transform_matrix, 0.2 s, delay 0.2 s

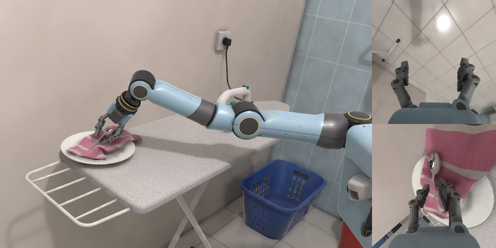R 832 -301 918, 48 -23 -84, -81 24 -53, 22. L 501 241 579, -1 0 -100, 0 100 0, 104. Camera 705 738 1426, -11 -91 -39, -99 7 12
right matrix: -0.326 -0.812 0.485 0.832 -0.943 0.240 -0.233 -0.301 0.073 -0.533 -0.843 0.918; gripper: 0.022
left matrix: -1.000 0.000 -0.011 0.501 0.000 1.000 0.000 0.241 0.011 0.000 -1.000 0.579; gripper: 0.104

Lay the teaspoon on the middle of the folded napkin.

right matrix: -0.309 -0.819 0.483 0.835 -0.948 0.222 -0.230 -0.303 0.081 -0.529 -0.845 0.909
